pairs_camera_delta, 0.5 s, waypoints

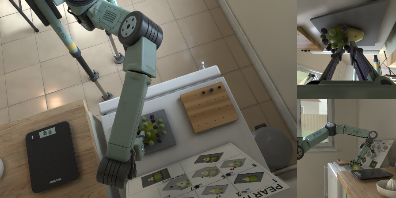R -38 128 755, 18 -19 96, -97 11 20, 20. Base. Camera 1699, -6 -32 -94

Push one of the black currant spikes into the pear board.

position x=-2 y=+2 z=-11 rotation rx=+0.0 ry=+0.0 rz=-0.1 | base forward=+0 left=+0 turn_left=+0.0
